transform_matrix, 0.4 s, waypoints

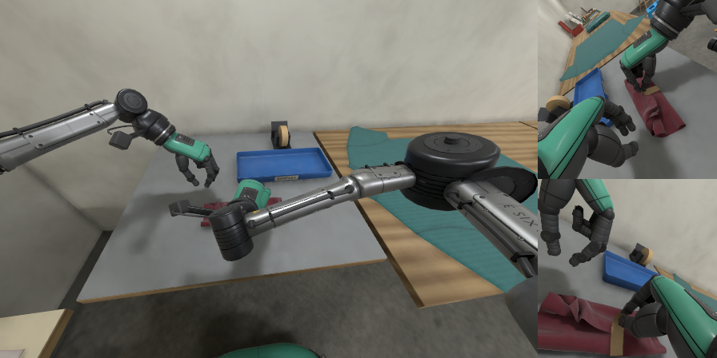R 485 1 43, 35 1 -94, 88 -34 33, 0, tips 14 40 125, 16 52 126, 6 45 63, -10 43 56, -22 42 51. L 544 119 82, -9 0 -100, 1 100 0, 14, tips 15 -32 124, 23 -61 125, 6 -62 125, -10 -40 66, -22 -39 59. Base. Camera 177 -11 431, 71 -11 -69, -12 -99 3
right matrix: 0.313 0.884 0.348 0.485 0.942 -0.337 0.008 0.001 0.125 0.325 -0.937 0.043; gripper: 0.000; thumb: 0.014 0.040 0.125; index: 0.016 0.052 0.126; middle: 0.006 0.045 0.063; ring: -0.010 0.043 0.056; little: -0.022 0.042 0.051
left matrix: -0.996 0.007 -0.091 0.544 0.007 1.000 0.002 0.119 0.091 0.001 -0.996 0.082; gripper: 0.014; thumb: 0.015 -0.032 0.124; index: 0.023 -0.061 0.125; middle: 0.006 -0.062 0.125; ring: -0.010 -0.040 0.066; little: -0.022 -0.039 0.059
base: 0.000 0.000 0.000

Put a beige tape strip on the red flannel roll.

right matrix: 0.298 0.869 0.395 0.486 0.946 -0.324 -0.002 0.001 0.126 0.375 -0.919 0.038; thumb: 0.016 0.055 0.120; index: 0.019 0.039 0.120; middle: 0.006 0.044 0.063; little: -0.021 0.041 0.052
left matrix: -0.996 0.007 -0.091 0.544 0.007 1.000 0.001 0.119 0.091 0.001 -0.996 0.082; gripper: 0.015; index: 0.023 -0.062 0.125; ring: -0.010 -0.041 0.066; little: -0.021 -0.039 0.059
